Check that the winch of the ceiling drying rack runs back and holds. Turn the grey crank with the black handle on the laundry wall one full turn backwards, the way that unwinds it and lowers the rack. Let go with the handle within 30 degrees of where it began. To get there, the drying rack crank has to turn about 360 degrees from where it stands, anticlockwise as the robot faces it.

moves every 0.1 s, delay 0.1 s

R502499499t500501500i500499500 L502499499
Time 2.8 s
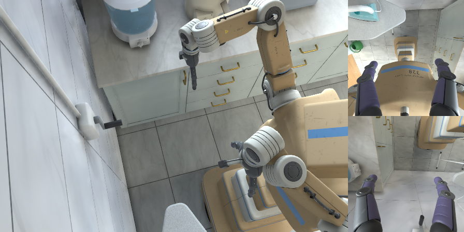C569 R513766400500600500525500403126t500426646i500574647e569694409 L547725296500600500475500597126t500575646i500426647e597691257

R497503504499504503500t500512500i500488500
R490510512497509506500
R491510513497509506500t500510499i500490499
R496504506t500507499i500490499
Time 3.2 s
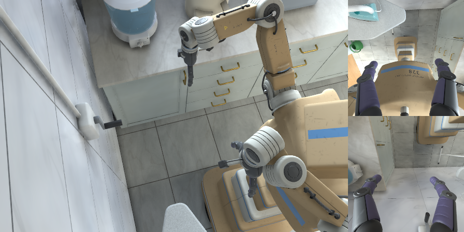C569 R510769404495600497517498401109t500437646i500562647e569697414 L547725296501600500475500597126t500575646i500426647e597691257

Rt500506500i500489500
Rt500506500i500488500
Rt500506500i500488500
Rt500507500i500488500
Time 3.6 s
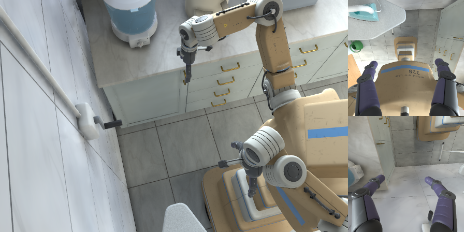C569 R509770404493600497515498401088t500445646i500549647e569698416 L547725296501600500475500597126t500575646i500426647e597691257

Rt500508500i500488500
R503497500t500508500i500495500
Rt500508500i500495500
Rt500508500i500497500
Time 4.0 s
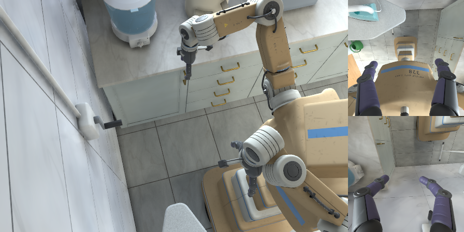C569 R509769405493600497515498401069t500453646i500538647e569698416 L547725296501600500475500597126t500575646i500426647e597691257

Rt500509500
R502499499t500505500i500490499
Rt500503500i500499500
R501500501499502501500
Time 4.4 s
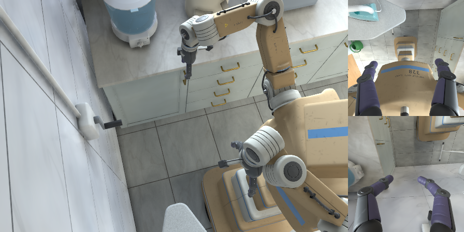C569 R509769404493600497515498401055t500463646i500534646e570698416 L547725296501600500475500597126t500575646i500426647e597691257

R497503505498505503500
R492507510498510505500
R488512515496515508500e503514519
R484517517494520510500e506520525
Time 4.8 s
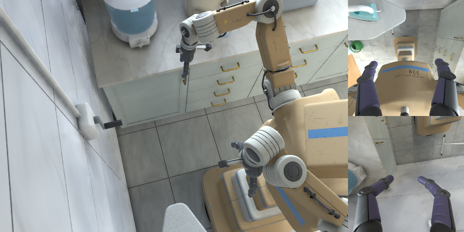C569 R506772408487599495504495400054t500464646i500535647e570701420 L547725296501600500475500597126t500575646i500426647e597691257

R478523517491525513500e506529530
R473527514487529514500e506537533
R469530508482534516500e505545534
R465530500477537516500e503552531
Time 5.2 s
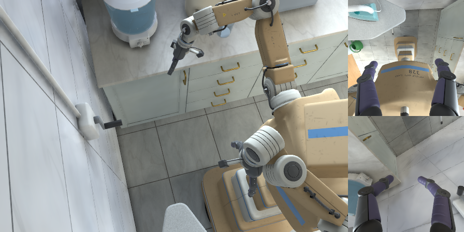C569 R494783415466593488468476408055t500464646i500535647e573713432 L547725296501600500475500597126t500575646i500426647e597691257

R462529489472538516500e500559527
R461526478467539515500e496564521
R461521466461540514500e491568513
R462514456456539512500e486569504
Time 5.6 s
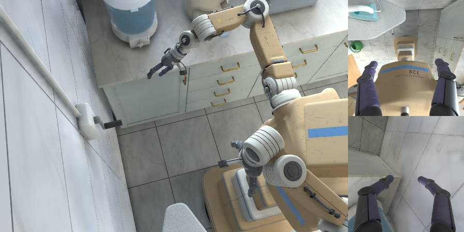C569 R477796409437575478436435459055t500464646i500535647e572737443 L547725296501600500475500597126t500575646i500426647e597690257

R465506449453537510500e481565495
R470499444451534507500e479559488
R477492442451529505500e477552481
R485488445453525503500e478546476
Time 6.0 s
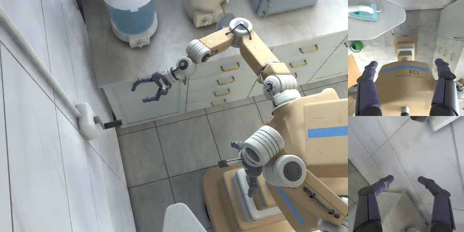C569 R462798387417549473445430545055t500464646i500535647e564765442 L547725296501600500475500597126t500575646i500426647e597691257

R491485447455522501500e478540474
R496484452459518500500e480532473
R500486460467513499500e484525476
R502487468474510498500e486518479
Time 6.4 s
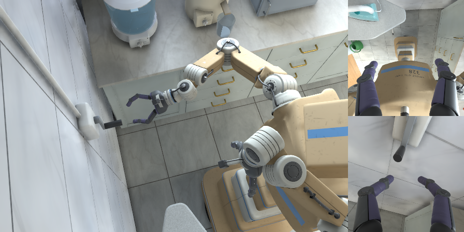C569 R457792365409532475466475591055t500464646i500535647e555782431 L547725296501600500475500597126t500575646i500426647e597691257

R503490476480507498500e489513483
R502493486489504500500e494507491
R502496493496501500500e498503496
Re500501499
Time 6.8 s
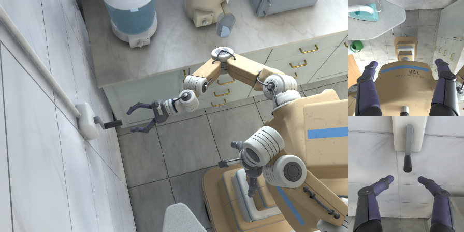C569 R457789357407528476475500597055t500464646i500535647e550788424 L547725296501600500475500597126t500575646i500426647e597691257

hold
hold
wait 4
R501497499
hold
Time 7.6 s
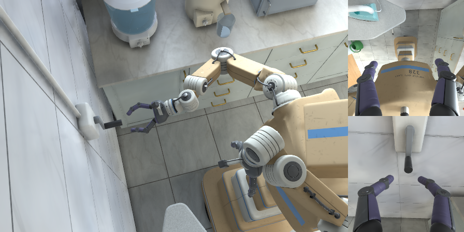C569 R458789357407528476475500597055t500464646i500535647e550788423 L547725296501600500475500597126t500575646i500426647e597691257

hold
R493499499500500501500t500503500i500496500e498507494
R484499499t500505500i500495500e495513486
R478499499t500505500i500495500e493514481
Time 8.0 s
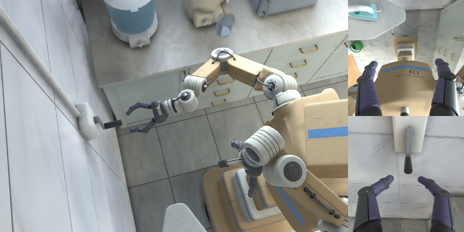C569 R456789357407527476475500597053t500465646i500534647e550789422 L547725296500600500475500597126t500575646i500426647e597691257

R477498497t500505500i500495500e491511480
R480498496t500505500i500495500
R484498496t500505500i500495500
R489498496t500505500i500495500
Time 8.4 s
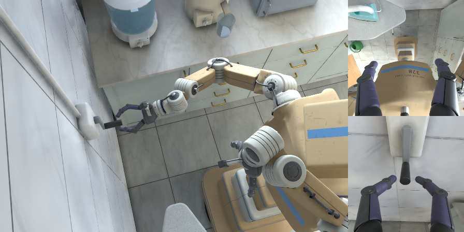C569 R446789356407528476475500597041t500471646i500528647e546793415 L547725296501600500475500597126t500575646i500426647e597691257

R493498496t500505500i500495500
R497498498t500505500i500495500
Rt500505500i500495500
Rt500505500i500495500
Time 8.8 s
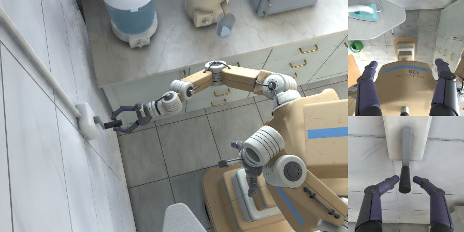C569 R441789355407527476475500597028t500478646i500522647e544793412 L547725296501600500475500597126t500575646i500426647e597691257

Rt500499500i500495500
R501498500t500499500i500495500
Ri500495500
Rt500502499i500499499
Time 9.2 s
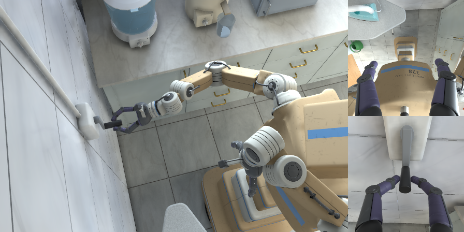C569 R441789355407527476475500597023t500478646i500517647e544793412 L547725296501600500475500597126t500575646i500426647e597691257

Rt500511496i500487494
Rt500518493i500478489
Rt500520492i500474487
R502497500i500474487
R501496504505501502500t500519492i500473487
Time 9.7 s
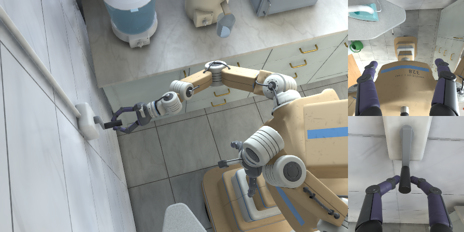C569 R441789354407527476475500597018t500481645i500515646e544793412 L547725296501600500475500597126t500575646i500426647e597691257

R500495508512501504500i500473486
R499494514520500505500t500523490i500470484
R497492518527500507500t500525488i500467481
R497488521533501509500e497482512
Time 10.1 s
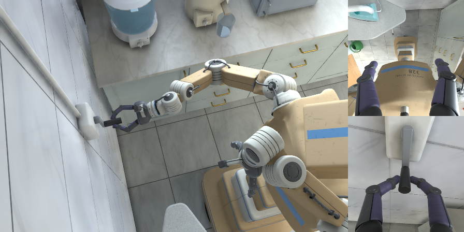C569 R441789357406527479475487596018t500480646i500514646e543791413 L547725296501600500475500597126t500575646i500426647e598691257

R496484523538501510500e497479513
R497480522540500511500e497479511
R498477519540500511500e497481509
R498475515540501511500e495481506
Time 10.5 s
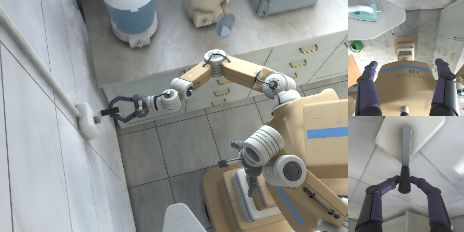C569 R438785366403522492480438576017t500481645i500514646e543783419 L547725296501600500475500597126t500575646i500426647e598690257

R499473512540501511500
R501472508539500510500
R502471505540500510500
R503470501540500511500
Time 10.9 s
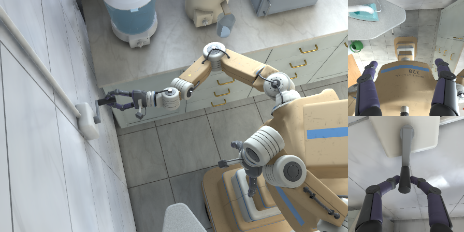C569 R436773373400505502495402520017t500481645i500514646e541775421 L547725296501600500475500597126t500575646i500426647e598691257

R504470497539501511500
R505471493540501511500e494487497
R506473489540500511500
R507474485541500511500
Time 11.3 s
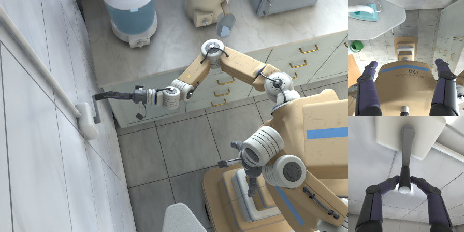C569 R437761372401489500510409460017t500481645i500514646e539770421 L547725296501600500475500597126t500575646i500426647e598691257

R508477482540500511500
R509480479540500511500
R509483476540500511500
R510487473540499511500e495488497
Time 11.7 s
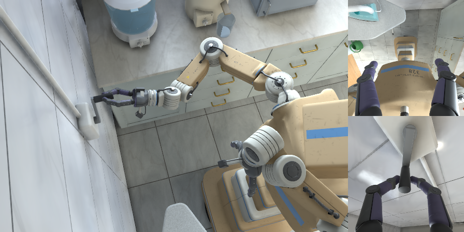C569 R438753366403478491520444420017t500481645i500514646e537766420 L547725296501600500475500597126t500575646i500426647e598691257

R511491472541499511500
R511496471541499511500
R511501470541499511500
R510506471541500510500
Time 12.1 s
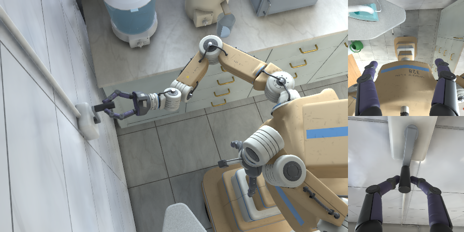C569 R441749355407472476524503403017t500481645i500514646e536762420 L547725296501600500475500597126t500575646i500426647e598690257

R510511473541500510500
R509516476541499510500e499490499
R508520478541499510500e498488498
R507523482541500509500
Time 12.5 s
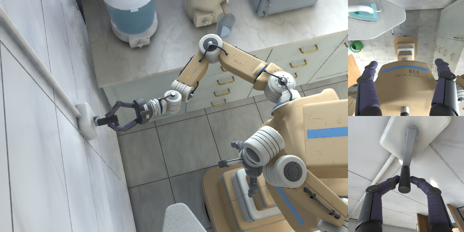C569 R444753344411477461518561423017t500481645i500514646e536758419 L547725296501600500475500597126t500575646i500426647e598690257

R506526486541500509500
R505528491542500509500
R504530495541500509500
R502531501541500510500e498490499
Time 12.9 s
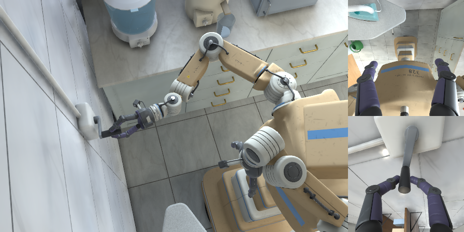C569 R446762336414491451506596472017t500481645i500514646e535754419 L548725296501600500475500597126t500575646i500426647e597691257

R501529506541500510500
R500527511541501509500
R498525515540502509500
R497522519540502510500
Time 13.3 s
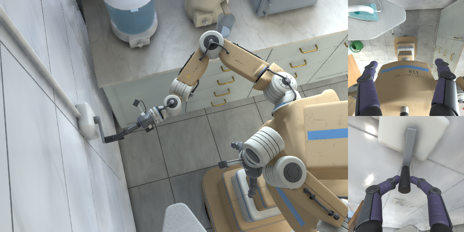C569 R446776336414510451488591540017t500481645i500514646e535750418 L547725296501600500475500597126t500575646i500426647e597691258

R496519523540501510500
R496515526540501510500
R495510527539502510500
R496505526536501509500
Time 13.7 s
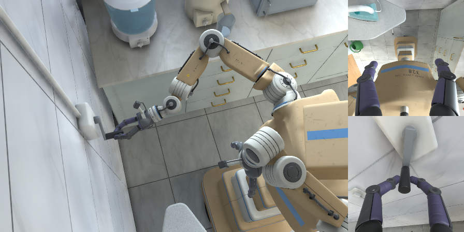C569 R444785343411522460478556580017t500481645i500514646e535746417 L547725296501600500475500597126t500575646i500426647e597691258

R497500522530501508500
R498497517523501506500
R500496512515501504500
R501495506507501503500
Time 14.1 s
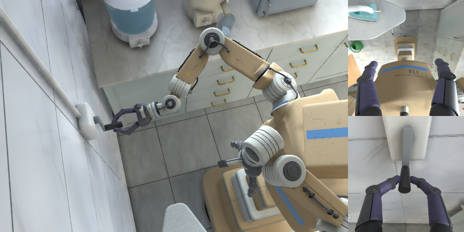C569 R442789354407528474474504597017t500481645i500514646e535743417 L547725296501600500475500597126t500575646i500426647e598691258

R502495502502501501500
hold
hold
R504495501t500519492i500474487
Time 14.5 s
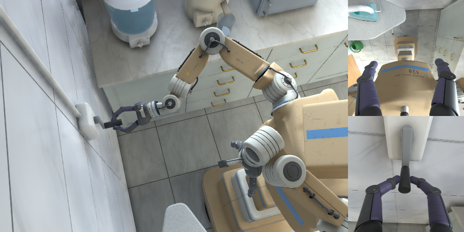C569 R441789355407528477475496597017t500481645i500514646e535742417 L547725296501600500475500597126t500575646i500426647e598691257

R505495501t500507498i500491497
R507495501497500500500t500499500i500501500
R510496502494500499500t500497500i500503500
R514497503492500498500t500496499i500505499
R516499502490500497500t500484499i500520500
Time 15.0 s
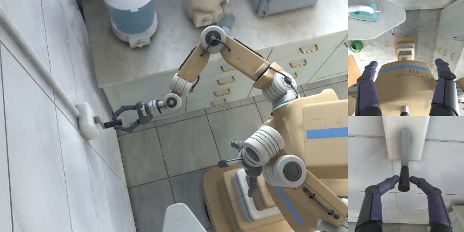C569 R443788356407527476475501597022t500477646i500515646e536743419 L548725296500600500475500597126t500575646i500426647e598691257

R521500503489500497500t500472500i500530501
R527500506489500497500i500529501e517515521
R532499507489500497500t500487500i500519500
R535499508489500497500
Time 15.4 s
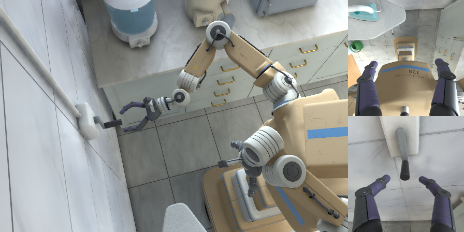C569 R451789358408527472475515596065t500456646i500537647e542747426 L547725296501600500475500597126t500575646i500426647e597691257

R534499507489500498500
R530499506490499498500e523515519
R523499505492499498500
R517499504493500498500
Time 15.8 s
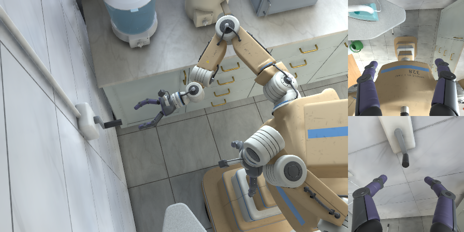C569 R466789361409526467477533591085t500449646i500550647e553752436 L548725296501600500475500597126t500575646i500426647e597691257

R509498501
R504498500
hold
hold
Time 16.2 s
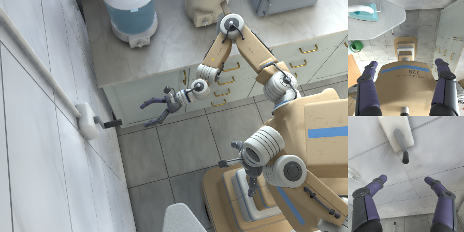C569 R470789363409525466477539589085t500449646i500550647e557754438 L547725296501600500475500597126t500575646i500426647e597690257

hold
hold
hold
hold
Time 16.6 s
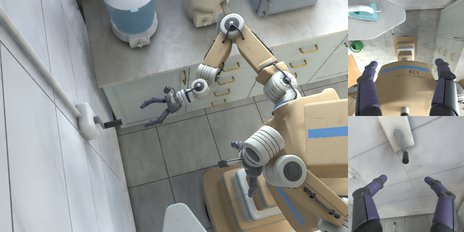C569 R471789363409525466477539589085t500449646i500550647e557754439 L547725296501600500475500597126t500575646i500426647e597690257

hold
hold
hold
hold
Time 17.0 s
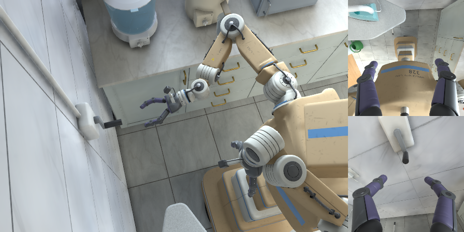C569 R470789363409525466477539589085t500449646i500550647e557754439 L547725296501600500475500597126t500575646i500426647e597690257

done
